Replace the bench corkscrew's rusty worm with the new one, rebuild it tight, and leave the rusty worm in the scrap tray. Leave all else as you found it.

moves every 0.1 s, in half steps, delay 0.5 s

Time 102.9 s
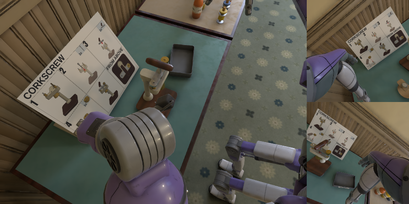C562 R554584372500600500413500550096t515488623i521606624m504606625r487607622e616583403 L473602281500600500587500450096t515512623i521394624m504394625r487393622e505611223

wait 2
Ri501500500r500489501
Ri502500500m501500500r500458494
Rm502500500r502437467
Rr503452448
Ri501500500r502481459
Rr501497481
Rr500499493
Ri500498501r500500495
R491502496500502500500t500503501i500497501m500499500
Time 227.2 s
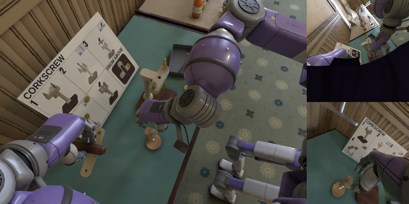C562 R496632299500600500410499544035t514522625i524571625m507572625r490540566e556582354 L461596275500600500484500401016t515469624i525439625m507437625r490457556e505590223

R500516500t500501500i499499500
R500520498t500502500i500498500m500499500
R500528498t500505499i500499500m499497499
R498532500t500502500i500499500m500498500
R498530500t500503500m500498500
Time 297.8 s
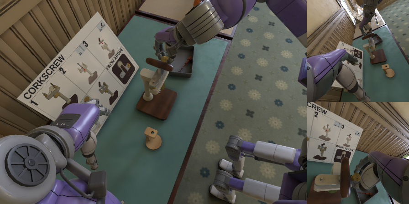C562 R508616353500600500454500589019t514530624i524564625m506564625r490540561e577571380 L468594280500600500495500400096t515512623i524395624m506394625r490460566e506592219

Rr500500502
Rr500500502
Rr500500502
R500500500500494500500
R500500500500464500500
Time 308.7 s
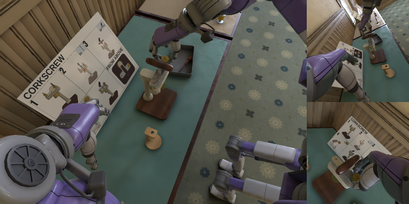C562 R508616353500600500401500515023t515526625i524564626m506565625r490540566e592579394 L468594280500600500495500400096t515512623i524395624m506394625r490460566e506593219

R500500500502584500500t503516495i498490497m500493497
R500498500502554499500t501506499i499496499m500498499r500500501
Rt500499500i500501500m500501500
Ri500502500m500502500
R502500500500500500500t501499500i500502500m500502500
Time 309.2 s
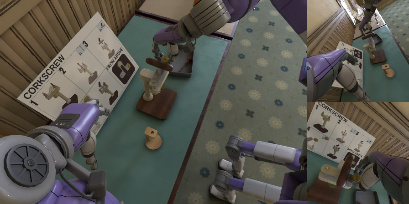C562 R508616353500600499430500572019t514529624i524563626m506563625r490540563e581572384 L468594280500600500495500400096t515512623i524395624m506394625r490460566e506592219

Rt500498500i500502500m500503500
Rt500495500i500506500m500505500
Rt501495500i499507500r500500502
Rt501497500i499505499m500503500
Rt501499500r500500502
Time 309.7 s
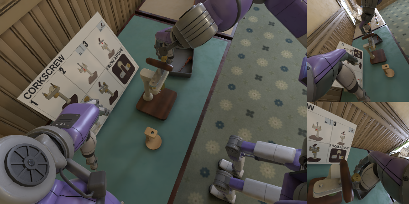C562 R508616353500600500457500590023t513527624i524565626m506566625r490540563e576571379 L468594280500600500495500400096t515512623i524395624m506394625r490460566e506592219

R498500500500496500500
R498500500500468500500i500499500r500500501
R500502502500434500500
R501500502500416500500
R502500500500412500500m501500500
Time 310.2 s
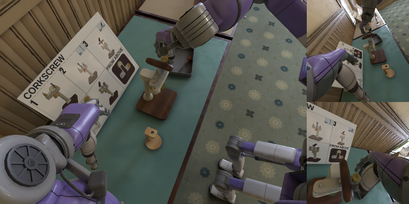C562 R508616353500600500457500590034t514522624i523572625m506571625r490540565e576571379 L468594280500600500495500400096t515512623i524395624m506394625r490460566e506592219

R500500500500414500500
R500500500498416501500e547526536
R500498500498446501500
hold
hold
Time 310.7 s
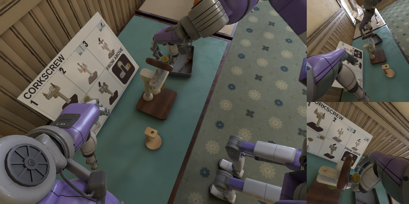C562 R508616353501600501415500552034t514522624i523571625m506571625r490540566e586575389 L468594280500600500495500400096t515512623i524395624m506394625r490460566e506592219

hold
R500502500500500500500
hold
R500500500
hold
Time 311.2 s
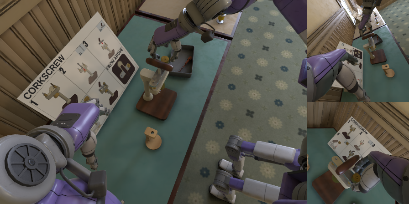C562 R508616353500600500401500514034t514522624i523571625m507571625r490540566e592578394 L468594280500600500495500400096t515512623i524395624m506394625r490460566e505593219

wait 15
Rt501503500i500499500m500498500
Rt501505500i500496500m500496500
Rt500505500m500496500
Rt500504500i500496500m500496500
Rt500504500i500496500m500496500
Rt500499500i500496500m500496500
Ri500496500m500498500
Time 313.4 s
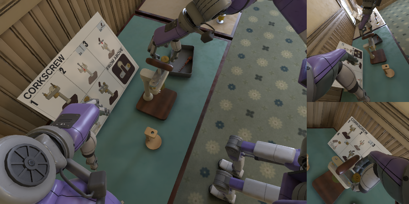C562 R508616353500600500401500514031t515524624i523570625m507570625r490540566e592578394 L468594280500600500495500400096t515512623i524395624m506394625r490460566e505593219

Rt500504499i500499500
Rt501513497i500496499m499495498r500500498
Rt502520494i499493497m499492496r500500497
R500500500500506500500r500500497
R500500500500536500500i499492498m500491497r500500497
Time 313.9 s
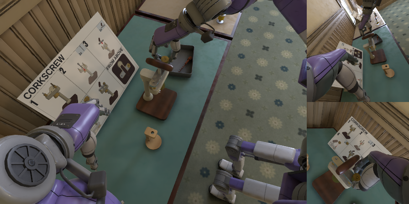C562 R508616353500600500401500514023t515526624i524564625m507564625r490540566e592578394 L468594280500600500495500400096t515512623i524395624m506394625r490460566e505593219

R500500500500568500500i499492498m500492497r500500497
R500500500500584500500t501517495r500500497
R500500500500586500500t501519494i498490497m499490496r500501497
R500502500500588500500t502520494r500501497
R500502500502580500500t502515496i498493498m500492498
R500502500502550499500t501505499i500498499m501498499r500499501
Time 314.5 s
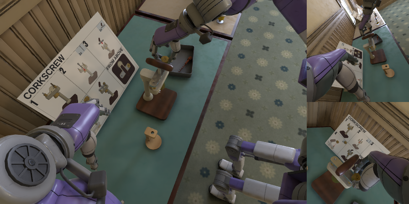C562 R508616353500600500405500533019t515530624i524563625m506564625r490540562e589576391 L468594280500600500495500400096t515512623i524395624m506394625r490460566e505593219

Rt500499500i500501500m501501500r500499502
Rt500499500i500501500m500502500
Rt500499500i500502500m500502500
Rt500498500i500502500m500502500
Rt500495500i500506500m500505500r500500501
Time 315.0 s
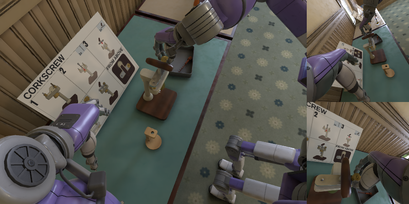C562 R508616352499600500454499589019t515530624i524563625m506564625r490541557e576571380 L468594280500600500495500400096t515512623i524395624m506394625r490460566e505593219

Rr500500504
Rr500500505
Rr500500504
R500500500500494500500m500501500r500500503
R500498500500464500500
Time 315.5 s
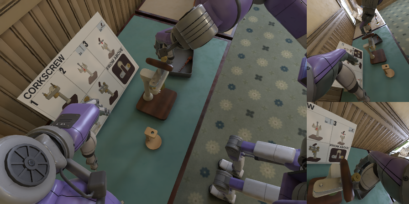C562 R508616353500600501457500590027t515525624i524568625m507568625r490540560e576571379 L468594280500600500495500400096t515512623i524395624m506394625r490460566e505593219

R500498500498432500500
R500500502498418500500e555514553
R500500500500414502500
R502498500500412502500
R502500500500418500500
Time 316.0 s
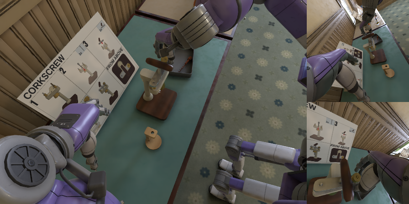C562 R508616352500600501446500584034t515523624i524571625m507571625r490540566e578571381 L468594280500600500495500400096t515512623i524395624m506394625r490460566e505593219

R500498502500448500500
hold
R500500500498498501500
hold
hold
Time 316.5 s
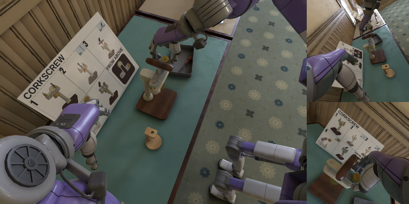C562 R508616353500600501402500522034t515523624i524571625m507571625r490540566e591578394 L468594280500600500495500400096t515512623i524395624m506394625r490460566e506592219

R500500500
hold
hold
hold
hold
